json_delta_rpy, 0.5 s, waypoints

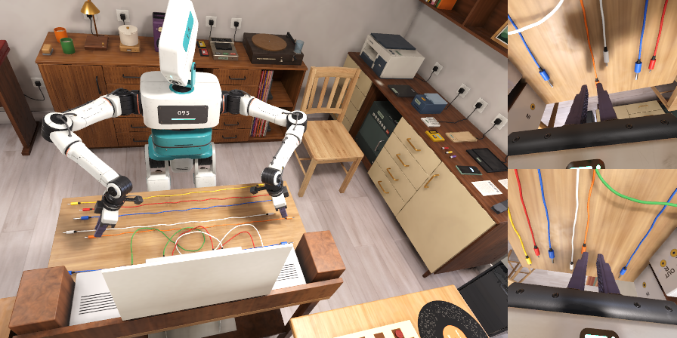R 507 -340 76, 2 -41 -91, 100 3 1, 19. L 509 399 74, 3 41 -91, -100 6 -1, 19. Base. Camera 1222 -79 1151, -65 27 -71, 23 96 16

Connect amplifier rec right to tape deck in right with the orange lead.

{"right": {"position": {"x": -25.4, "y": -32.2, "z": -15.5}, "rotation": {"roll": -0.6, "pitch": 0.6, "yaw": -3.6}}, "left": {"position": {"x": -17.0, "y": 40.8, "z": -12.2}, "rotation": {"roll": 0.8, "pitch": 0.2, "yaw": 3.1}}, "base": {"forward": -0.1, "left": 0.0, "turn_left": 0.0}}
